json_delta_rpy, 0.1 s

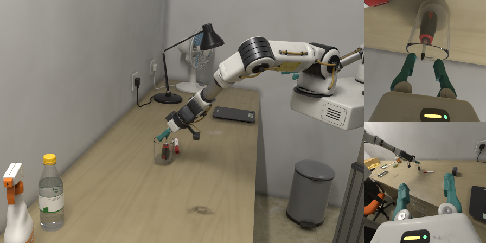R 413 -109 301, 21 98 -7, 98 -21 2, 72. L 415 538 112, 57 33 -75, -51 86 0, 37. Camera -746 1291 691, 76 -55 -35, -56 -83 8

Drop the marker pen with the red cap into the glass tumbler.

{"right": {"position": {"x": 0.2, "y": 0.4, "z": 0.0}}, "left": {"position": {"x": -0.1, "y": -0.1, "z": 16.6}}}
